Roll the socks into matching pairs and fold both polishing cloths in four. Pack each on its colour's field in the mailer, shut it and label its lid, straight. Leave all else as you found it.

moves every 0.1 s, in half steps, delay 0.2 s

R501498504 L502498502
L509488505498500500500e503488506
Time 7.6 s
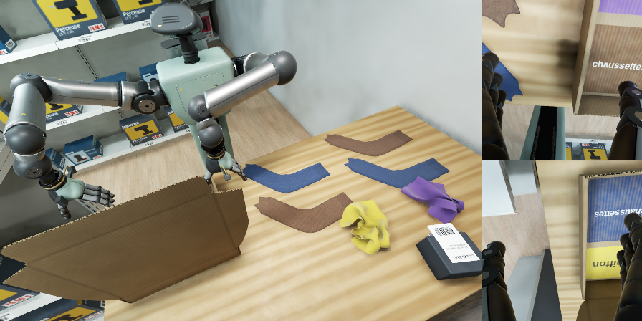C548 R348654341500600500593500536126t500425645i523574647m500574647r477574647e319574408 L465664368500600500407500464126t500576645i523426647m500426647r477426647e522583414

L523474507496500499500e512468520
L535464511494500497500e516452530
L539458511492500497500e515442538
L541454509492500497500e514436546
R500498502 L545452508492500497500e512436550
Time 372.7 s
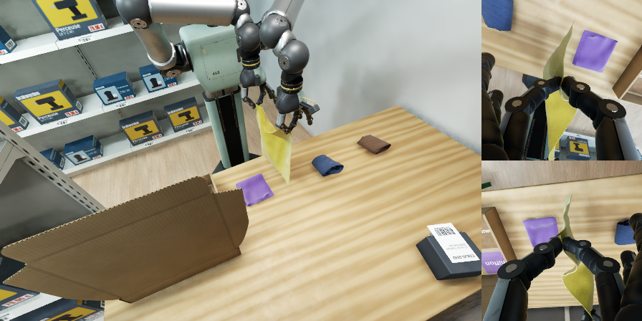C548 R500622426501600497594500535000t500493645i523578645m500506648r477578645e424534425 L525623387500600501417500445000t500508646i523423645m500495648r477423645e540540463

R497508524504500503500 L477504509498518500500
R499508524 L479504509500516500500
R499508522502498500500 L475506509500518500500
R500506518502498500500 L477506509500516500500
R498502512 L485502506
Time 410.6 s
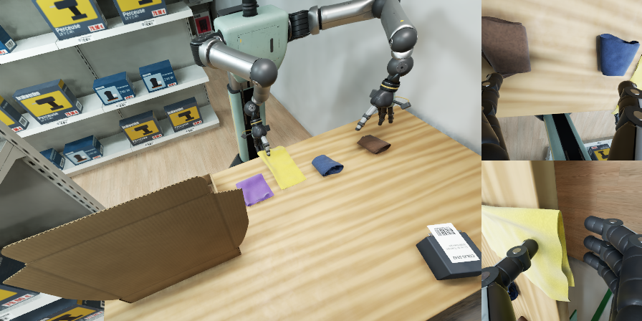C548 R508706439523577440472564572051t500464645i523533647m500533647r477533647e508598437 L618662427479595479415471455126t500575645i523398629m500426647r477398629e638578516

hold
Rt500504500
hold
R494502501502500500500
R492502501504500503500t500505500
R490500499
R488500498506502501500
R488502500506500501500t500505500
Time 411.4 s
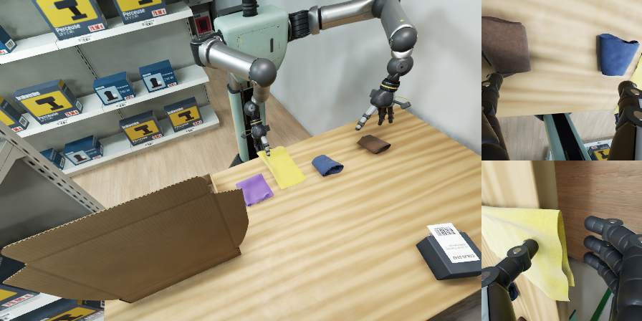C548 R507705439522578441471563572050t500465645i523533647m500533647r477533647e507597435 L618662427479595479415471455126t500575645i523398629m500426647r477398629e638578516

R486500500506500503500
R484500500506500503500
R486502498506502501500
R486502500506502503500
R486502500506500503500
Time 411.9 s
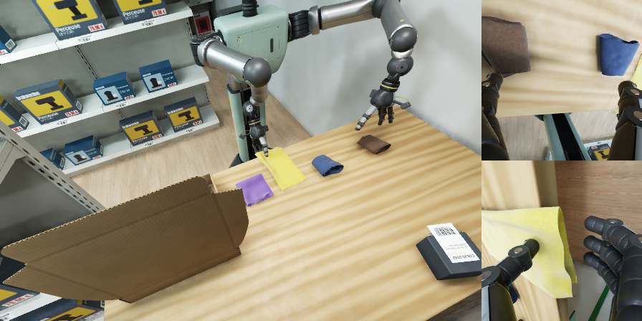C548 R505705438522580444471560575050t500465645i523533647m500533647r477533647e502594430 L618662427479595479415471455126t500575645i523398629m500426647r477398629e638578516

R488502500
R490502501504502501500
R492502501504502501500
Rt500505499
hold
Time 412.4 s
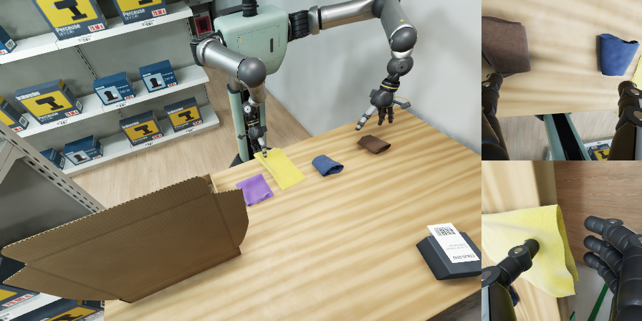C548 R503705437521582446471558576050t500465645i523533647m500533647r477533647e498592428 L618662427479595479415471455126t500575645i523398629m500426647r477398629e638578516

hold
R502496502500500500500t500503500i500501500m500502500r500502500
R506488503496500499500
R510488499t500501500i500502500
R513494496t500497500
R518498488498500498500t500496500m500501500
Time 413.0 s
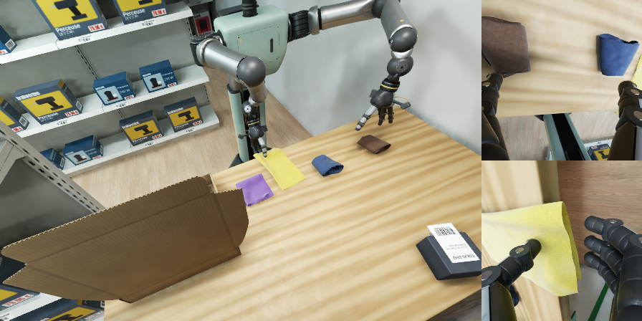C548 R504703437521581445471559575048t500468645i523533647m500534647r477534647e499590429 L618662427479595479415471455126t500575645i523398629m500426647r477398629e638578516

R522500485t500497500i500499500m500499500r500499500
R520500486500500500500i500499500m500499500
R511500493t500502500i500498500m500498500r500498500
R502498500t500501500i500499500m500499500r500499500 L498498502
R497494504t500504500i500498500m500498500r500498500
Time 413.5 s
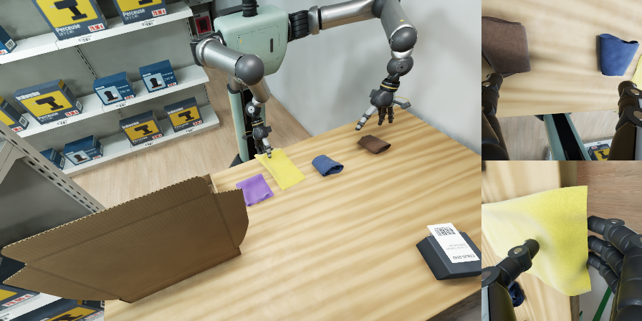C548 R509703434521580444471560575051t500465645i523534647m500534647r477534647e496588427 L618662427479595479415471455126t500575645i523398629m500426647r477398629e638578516

R495492507t500501500
R495492509t500504500i500495500m500495500r500495500
R495492509t500505500i500495500m500495500r500495500
R495492507t500506500i500494500m500494500r500494500
R497492508t500509500i500492500m500492500r500492500
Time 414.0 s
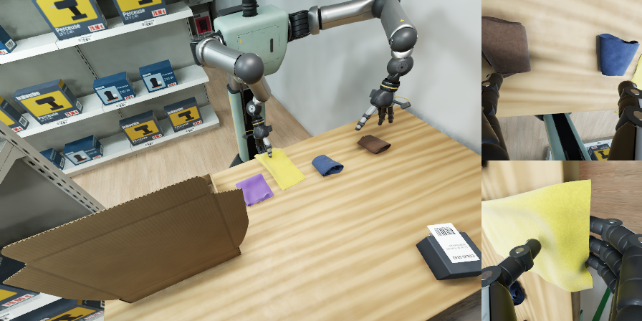C548 R509702434521581445471559575047t500467645i523532647m500532647r477532647e496587427 L618662427479595479415471455126t500575645i523398629m500426647r477398629e638578516

R497494508t500506500
R497494508t500505500i500492500m500495500r500495500
R495494507t500506500i500494500m500494500r500494500
Ri500495500m500495500r500495500
R495496505t500506500i500495500m500494500r500494500
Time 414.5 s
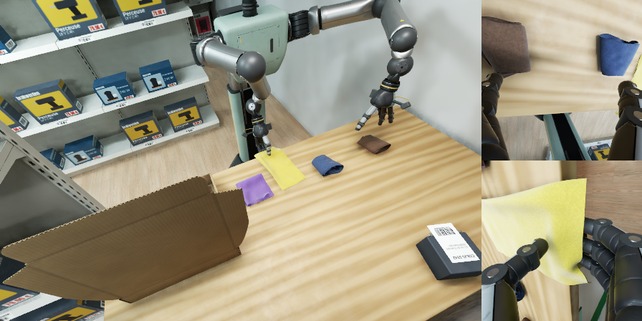C548 R509700436521581445471559575028t500476645i523521647m500522647r477522647e499587429 L618662427479595479415471455126t500575645i523398629m500426647r477398629e638578516

R497496506t500505500i500495500m500495500r500495500
R497496506t500505500i500495500m500495500r500495500
Rt500505500i500495500m500495500r500495500
Rt500502500i500499500m500499500r500499500
Rt500506498i500497499m500497499r500497499
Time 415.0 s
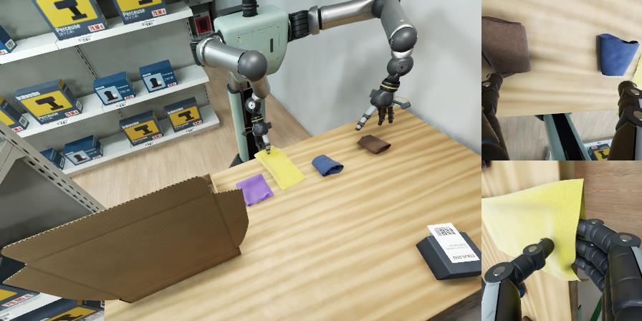C548 R509700437521581445471559575014t500483645i523515647m500515647r477515647e499587429 L618662427479595479415471455126t500575645i523398629m500426647r477398629e638578516

Rt500509496i500495498m500495498r500495498
Rt500510496i500494498m500494498r500494498
hold
Ri500497499m500497499r500497499
Rt500505498m500496499
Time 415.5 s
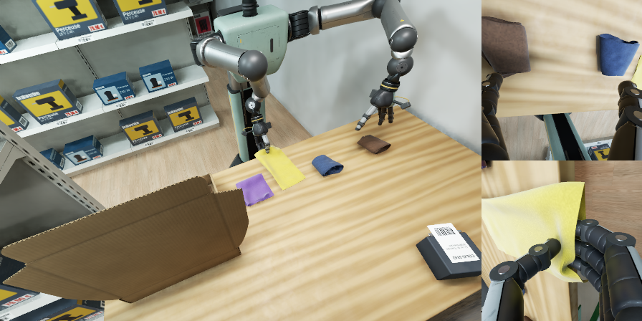C548 R509700437521581445471559575000t500492642i523508645m500509645r477509645e499587429 L618662427479595479415471455126t500575645i523398629m500426647r477398629e638578516

Ri500498500r500498500
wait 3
Rm500495499r500499500
hold
R496500501i500499500
Rt500505498
hold
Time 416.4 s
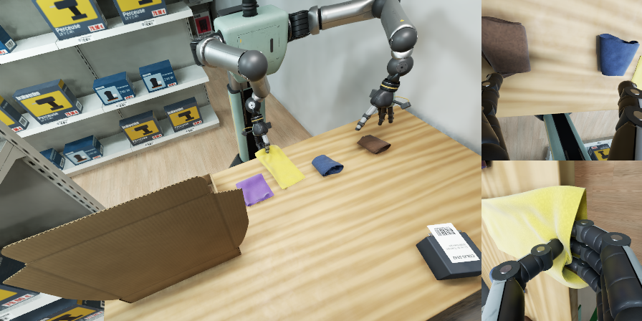C548 R509700437521581445471559575000t500493642i523505645m500510646r477506645e499587429 L618662427479595479415471455126t500575645i523398629m500426647r477398629e638578516

R496498503r500499499
Rm500494498
hold
hold
Rt500505498
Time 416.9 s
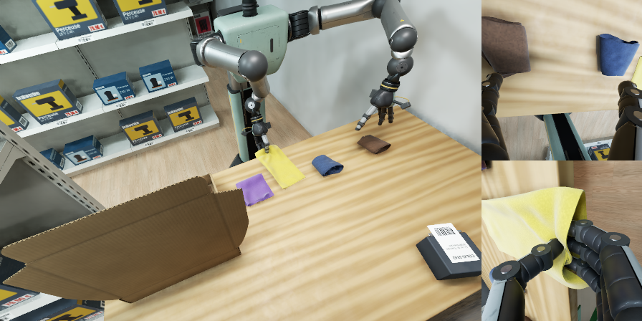C548 R508700437521581445471559575000t500493642i523504645m500510646r477505644e500587429 L618662427479595479415471455126t500575645i523398629m500426647r477398629e638578516

hold
R498496502
R498490500
R496484499502500500500
R494484501504500501500
R494484499
R492490497502500500500i500499500
R488496498502500502500t500505498
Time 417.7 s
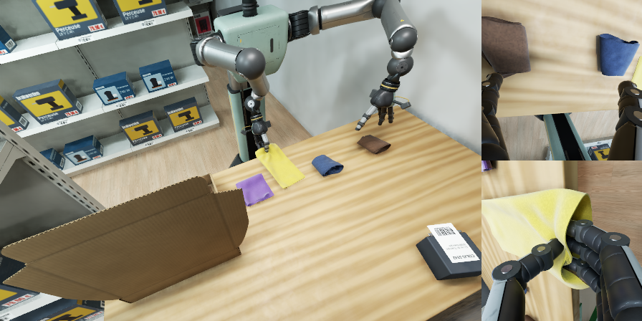C548 R508697437521582446471558576000t500493642i523504645m500510646r477505644e496582427 L618662427479595479415471455126t500575645i523398629m500426647r477398629e638578516

R482498496
R480500495
R484502496t500505498
R492506499
R496510501r500499500
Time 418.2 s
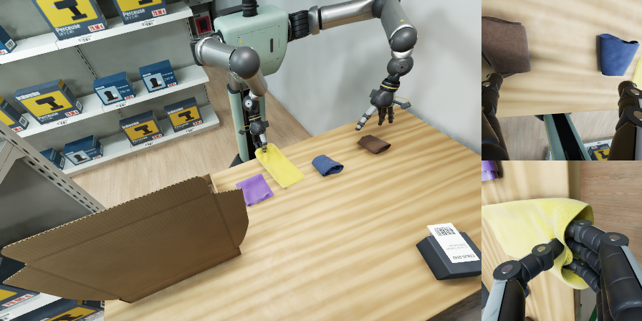C548 R504696435520582447470557577000t500494642i523504645m500510647r477505644e492582425 L618662427479595479415471455126t500575645i523398629m500426647r477398629e638578516

R498512502
R497512504
R497512504
R495508505t500501499i500502500m500495498r500502501
Rt500496501i500506501m500499499r500506502
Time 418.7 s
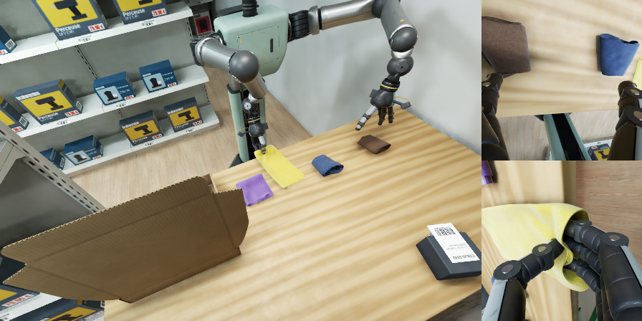C548 R504699435520582447470557577000t500494642i523504645m500510647r477504644e492584425 L618662427479595479415471455126t500575645i523398629m500426647r477398629e638578516

R495502507t500490503i500511502m500504500r500510503
R495502507t500493503i500507502m500502500r500507502
R495502509t500491502i500507501m500505500r500507501
R495502509t500496501i500502500m500502500r500503500
R495502509t500494500i500505500m500505500r500505500
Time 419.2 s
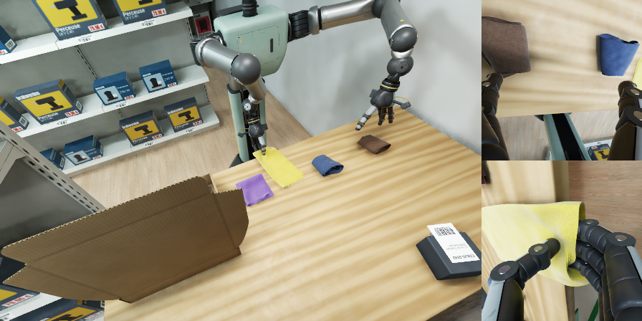C548 R503700436520582447470557577008t500487645i523512647m500512647r477512647e494587426 L618662427479595479415471455126t500575645i523398629m500426647r477398629e638578516

R494500511t500499500i500502500m500501500r500502500
R494500513t500496500i500505500m500504500r500504500
R494500513t500498500i500502500m500502500r500502500
R496500514498500498500t500495500i500505500m500505500r500505500
R496500512t500498500i500501500m500502500r500501500
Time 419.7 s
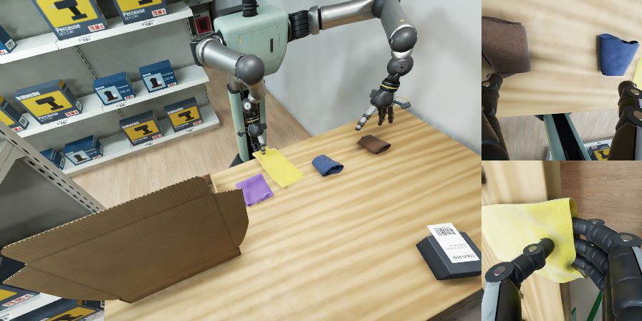C548 R503701439520582447470557577017t500482645i523517647m500517646r477517647e498589428 L618662427479595479415471455126t500575645i523398629m500426647r477398629e638578516

R499502508t500496500i500504500m500504500r500504500
R499504504t500498500i500501500m500501500r500501500
R502508498t500495500i500505500m500505500r500505500
R506512497t500498500i500501500m500501500r500502500
R509514495t500496500i500504500m500504500r500505500
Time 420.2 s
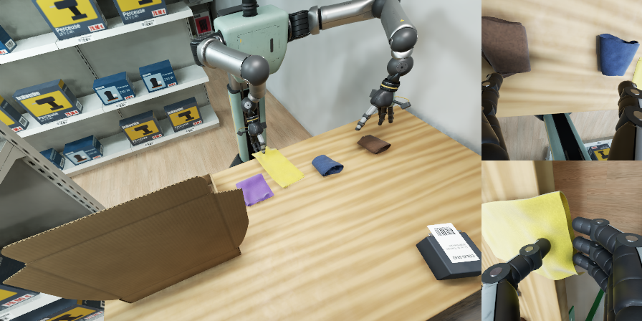C548 R503702440521582446471558576025t500478645i523521647m500521647r477520647e501591430 L618662427479595479415471455126t500575645i523398629m500426647r477398629e638578516

R507512495t500493500i500507500m500506500r500507500
R503510496500500500500t500489500i500510500m500510500r500509500
R500508498t500485500i500512500m500512500r500511500
Rt500482500i500512500m500512500r500512500
Rt500480499i500512500m500512500r500512500
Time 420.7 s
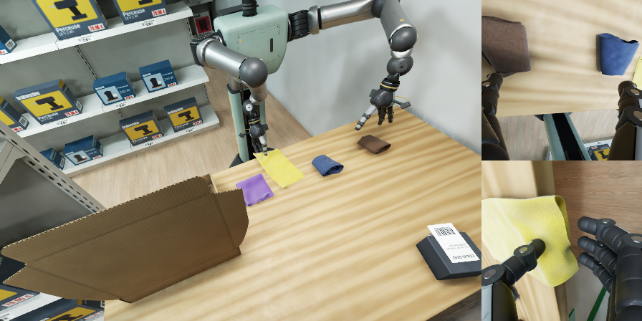C548 R505704439521581445471558576042t500469645i523529647m500529647r477529647e500593429 L618662427479595479415471455126t500575645i523398629m500426647r477398629e638578516

Ri500509500m500510500r500510500
Rt500496500m500506500
R495496505t500502501
Rt500505501
hold
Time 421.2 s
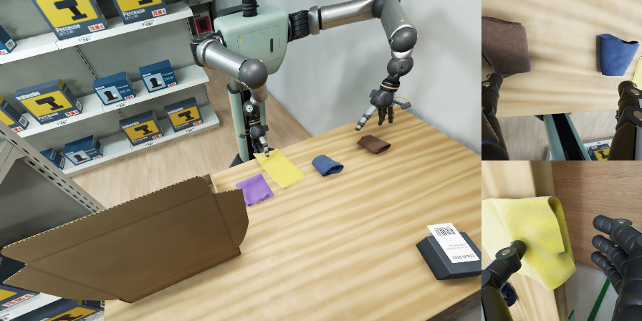C548 R505705439521581446471558576075t500450644i523542647m500543647r477543647e499593429 L618662427479595479415471455126t500575645i523398629m500426647r477398629e638578516

R498500502t500502500
hold
hold
Ri500501500m500501500
R496500499t500498500i500503500m500502500r500502500
R497502494
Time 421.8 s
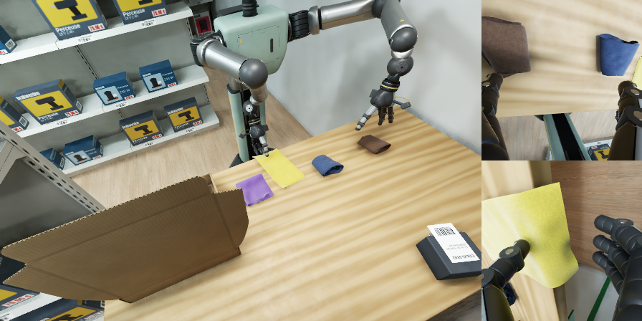C548 R505705439521581446471558576071t500454645i523543647m500543647r477544647e499593429 L618662427479595479415471455126t500575645i523398629m500426647r477398629e638578516

R497502490502500500500t500496500i500504500m500504500r500504500
R498502488t500498500i500501500m500502500r500502500
R500502486502500500500t500496500i500503500m500504500r500503500
R504500484e459492474
R506498485t500498500e453500472
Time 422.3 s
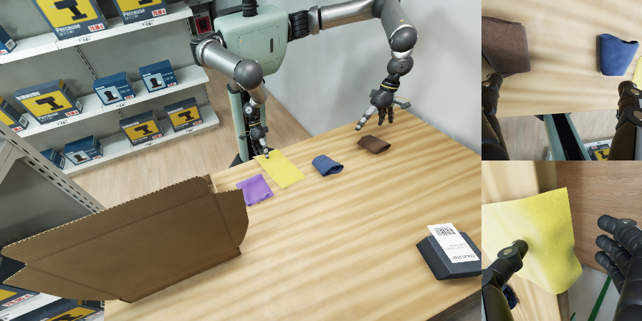C548 R505706436520582447470557577078t500452645i523547647m500547647r477547647e494591425 L618662427479595479415471455126t500575645i523398629m500426647r477398629e638578516

R504500482e453500474
R504500482e455502476
R506498483e457504476
R504498484e456504480
R504498486t500502500i500499500m500499500r500499500e462502485
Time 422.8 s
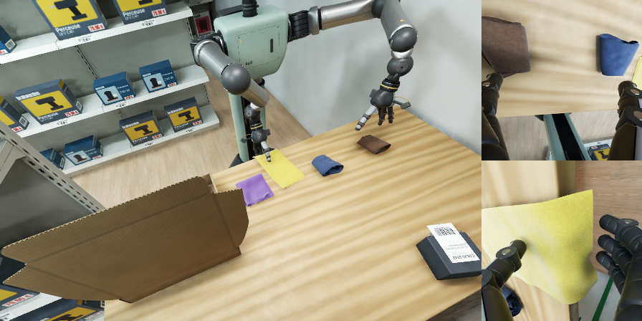C548 R507706430520582447470557577081t500450645i523548647m500549647r477548647e482592419 L618662427479595479415471455126t500575645i523398629m500426647r477398629e638579516

Rt500503500e479502491
R498496502t500507500i500498500m500497500r500498500
R497494508t500503500i500498500r500498500
R497494508t500503500i500496500m500495500r500496500
R497494508i500495500m500495500r500496500
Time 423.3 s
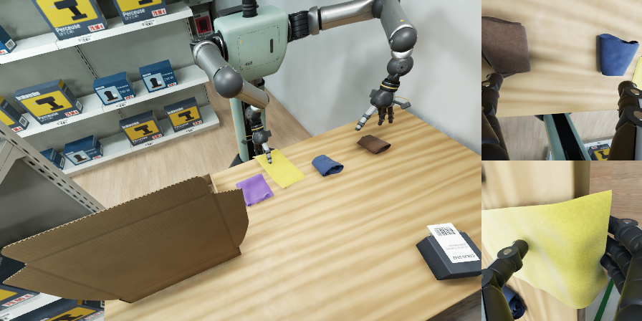C548 R508705429520582447470557577075t500454645i523547647m500547647r477547647e478592417 L618662427479595479415471455126t500575645i523398629m500426647r477398629e638579516

R495492507t500503500i500494500m500494500r500494500
R495492509t500507500i500492500m500495500r500492500
R495492509t500510500i500494500m500494500r500494500
R495492509t500511500i500493500m500492500r500493500
R495492509t500510500i500494500m500494500r500494500
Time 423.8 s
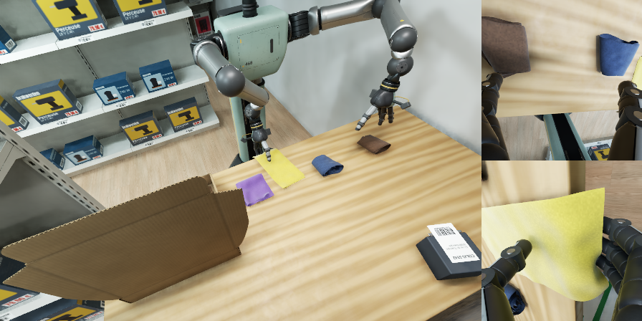C548 R507704431520582447470557577065t500458645i523540647m500540647r477540647e480592418 L618662427479595479415471455126t500575645i523398629m500426647r477398629e638579516

R495494509t500505500i500495500m500495500
R495494507t500505500i500494500m500495500r500494500
R497494508t500505500i500495500m500495500r500494500
R497494508t500505500i500495500m500495500r500494500
Rt500505500i500494500m500495500r500494500
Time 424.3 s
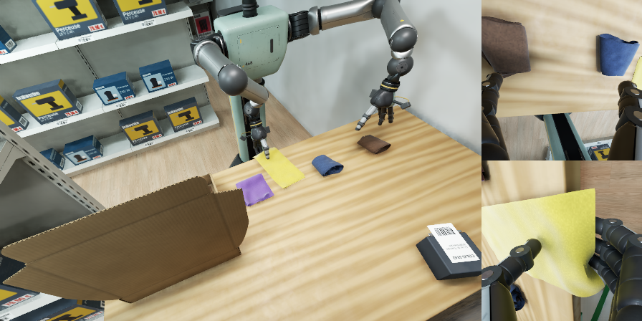C548 R506702432520582447470557577045t500469645i523531647m500532647r477531647e482591419 L618662427479595479415471455126t500575645i523398629m500426647r477398629e638579516

Rt500501500i500499500m500499500r500499500
Rt500505499i500497499m500497499r500497499
Rt500501500i500498500m500498500r500498500
Rt500503500
Rt500499500m500498500r500499500
R498500502
R498500500t500499500
hold
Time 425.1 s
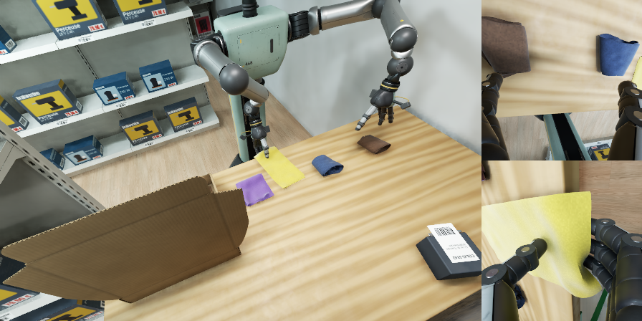C548 R506702433520582447470557577034t500474645i523525647m500526647r477525647e483591419 L618662427479595479415471455126t500575645i523398629m500426647r477398629e638579516

hold
hold
R495496505t500501500i500499500
R493494509t500505498i500497499m500498499r500497499
R493492509t500509498i500495499m500496499r500495499e509490505
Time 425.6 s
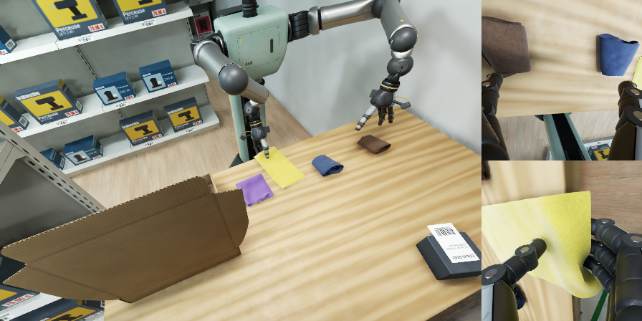C548 R506702433520582447470557577034t500473645i523525647m500525646r477525647e483591419 L618662427479595479415471455126t500575645i523398629m500426647r477398629e638579516

R493490509t500511497i500494499m500494499r500494499e519482511
R493490509i500495499
R493490509t500498502i500499501m500500501r500500501
R495490507t500498502i500499501m500498501r500498501e507488505
R495490505t500498501m500501500r500500501e515482510
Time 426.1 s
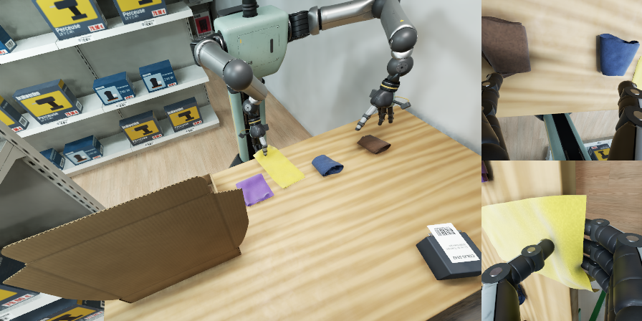C548 R505700435520582447470557577019t500483642i523519646m500520645r477520646e487589421 L618662427479595479415471455126t500575645i523398629m500426647r477398629e638579516

R497492506t500505499i500497499m500497499r500497499
R497492504t500500501i500498500m500499500r500499500
Rt500498501i500499500m500501501
Rt500502500i500498500m500499501r500498500
Rt500500501i500499500m500500501r500499500
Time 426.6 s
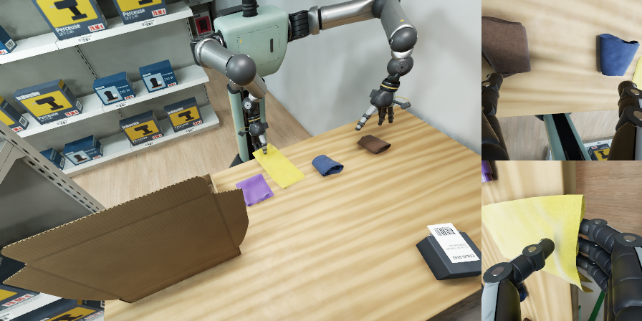C548 R505698435520582447470557577020t500482644i523518647m500520646r477519646e489586423 L618662427479595479415471455126t500575645i523398629m500426647r477398629e638578516

Rt500501500
Rt500504499i500498499m500498499r500498499
Rt500501500i500499500m500498500r500499500
Ri500498500m500496499r500497500
Rt500502500i500499500m500498500r500499500
Rt500500501i500500501m500499500r500500501
R498500502t500502500i500497500m500497500r500498500
Ri500499500m500499500r500499500
R498500502t500505498i500497499m500497499r500497499
Rt500501500i500498500m500498500r500498500
Rt500502500i500497500m500496500r500496500
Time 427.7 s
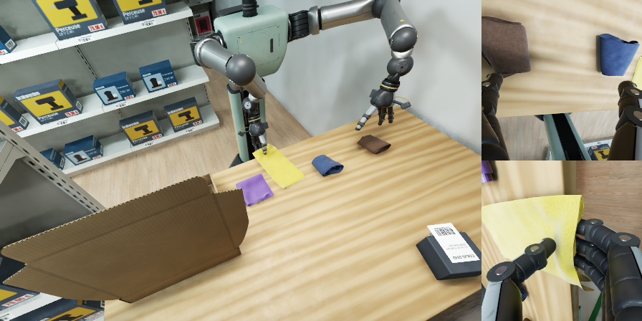C548 R505698435520582447470557577010t500487644i523513646m500514646r477514646e489586423 L618662427479595479415471455126t500575645i523398629m500426647r477398629e638578516

Rt500501501
Rt500502500i500499500m500499500r500499500
Rt500507498i500497499m500498499r500497499
Rt500511495i500494498m500496498r500495498
Rt500510496
Rm500496499
hold
